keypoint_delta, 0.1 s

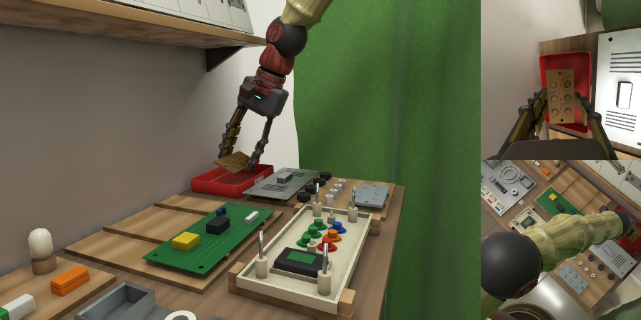R -8 168 770, -37 91 19, 80 42 -43, 55. Camera 1056, -1 22 97, 100 3 0

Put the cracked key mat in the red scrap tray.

R498506500503503499496499502
